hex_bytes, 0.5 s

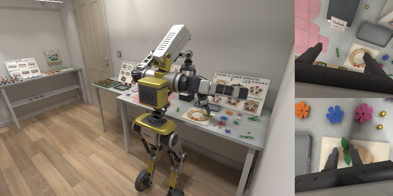R 460 622 1090, 41 90 -16, -36 0 -93, 30. L 338 420 1349, 0 100 0, 83 0 -56, 110. Base. Camera 672, -2 40 91, 100 4 0

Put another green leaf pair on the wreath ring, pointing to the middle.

CA16A69CF87F6F96CDBB1800800800800800800000800800800
